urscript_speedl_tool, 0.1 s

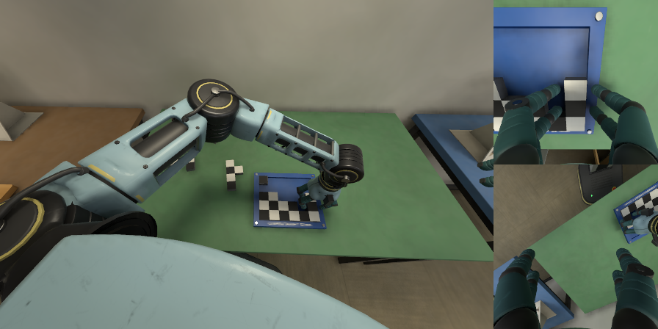R 451 229 100, -1 100 0, -83 -1 55, 112, tips 19 -66 131, 19 66 131, -19 66 131, -19 -66 131. L 217 524 201, 0 100 -1, 100 0 -4, 43, tips 19 30 131, 19 -30 131, -19 -29 131, -19 29 131. Base. Head 21 56. Camera 552, 0 83 55, 100 0 0

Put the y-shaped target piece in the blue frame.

speedl(in_tool([0.000, 0.000, 0.000, 0.00, 0.00, 0.00]), a=5) # right
rq_move(0) # right
set_thumb([0.000, 0.000, 0.000]) # right
set_index([0.000, 0.000, 0.000]) # right
set_middle([0.000, 0.000, 0.000]) # right
set_ring([0.000, 0.000, 0.000]) # right
speedl(in_tool([-0.003, -0.003, -0.052, 0.00, 0.00, 0.00]), a=5) # left
rq_move(154) # left
set_thumb([0.000, 0.000, 0.000]) # left
set_index([0.000, 0.000, 0.000]) # left
set_middle([0.000, 0.000, 0.000]) # left
set_ring([0.000, 0.000, 0.000]) # left
set_base([0.000, 0.000, 0.00])
set_head([0.00, 0.00])
